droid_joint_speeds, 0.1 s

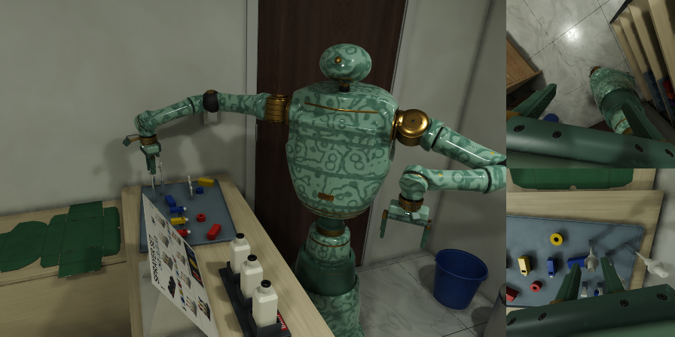R joints 105 100 -111 71 120 -96 33, 255 -718 1014, 0 0 -100, -55 -84 0, 34. L joints 46 74 -61 144 103 -108 101, 269 282 991, 0 0 -100, 0 -100 0, 110. Torso joints 406. Base. Camera 1371 265 1694, -82 -38 -42, -42 91 1

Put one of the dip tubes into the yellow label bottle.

[-0.01, 0.00, 0.00, 0.02, -0.01, 0.00, 0.01, 1.00, 0.00, 0.01, 0.00, 0.00, 0.00, 0.01, -0.01, 0.00, 0.000, 0.000, 0.000, 0.00]
